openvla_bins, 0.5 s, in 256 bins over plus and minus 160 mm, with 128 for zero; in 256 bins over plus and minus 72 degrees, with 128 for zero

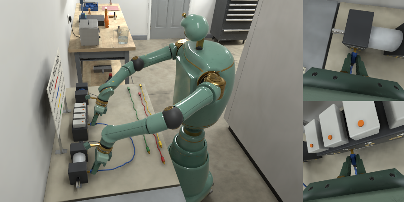R -341 129 1430, -40 90 18, -21 -28 94, 15. L -271 325 1149, -43 85 30, -20 -42 89, 15. Base. Camera 1843, 5 -82 -57

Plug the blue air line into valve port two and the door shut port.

126 128 127 128 128 128 0 125 128 127 128 128 128 0 128 128 128
